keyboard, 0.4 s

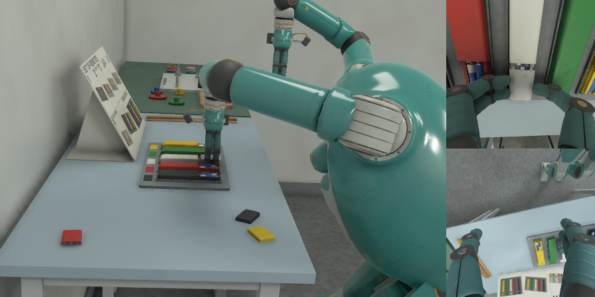R 187 307 1780, 0 100 0, -12 0 -99, 126, tips 0 -75 146, 12 74 147, -12 74 147. L -6 512 1587, -2 100 6, -7 -6 100, 31, tips 0 26 130, 12 -23 131, -12 -23 131. Base. Camera 537, 2 29 96, 100 -6 0

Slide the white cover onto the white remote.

L> f1 k2 x15 thumb 0 1 0 middle 0 -1 0
